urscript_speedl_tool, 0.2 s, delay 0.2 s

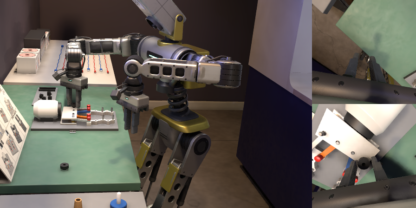R -307 586 1613, 0 100 0, -87 0 50, 36. L -46 516 1222, 0 100 0, -66 0 75, 26. Base. Camera 1547, 2 33 94, 100 -7 0

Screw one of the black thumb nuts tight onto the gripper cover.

speedl(in_tool([-0.001, -0.002, 0.000, 0.00, 0.00, 2.08]), a=5) # right
rq_move(221) # right
speedl(in_tool([0.000, 0.000, 0.000, 0.00, 0.00, 0.00]), a=5) # left
rq_move(195) # left
set_base([0.000, 0.000, 0.00])
